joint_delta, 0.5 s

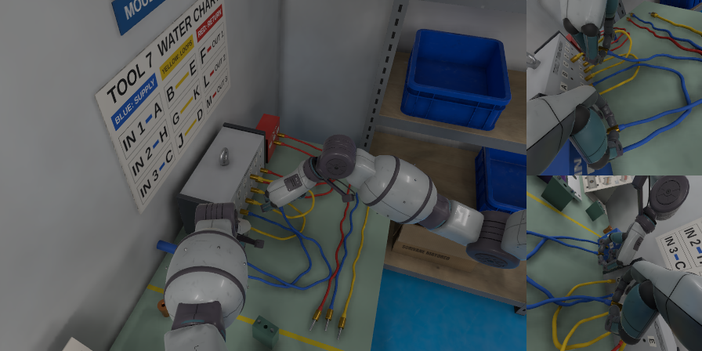R joints 25 17 -16 103 30 -71 -49, 699 -147 106, 40 -22 -89, 48 88 0, 1, tips 27 42 133, 29 71 135, 9 56 78. L joints 75 28 -93 77 77 -50 -17, 708 34 36, -5 24 -97, -40 89 24, 0, tips 26 -42 133, 29 -70 136, 8 -56 78. Torso joints 569. Base. Camera 308 429 961, 42 -54 -73, -80 -60 0

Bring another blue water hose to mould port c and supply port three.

R500500500500500500500499t501513493i501487492m500500500 L502500501500501498499500t501485492i501515491m500500500 B500500500
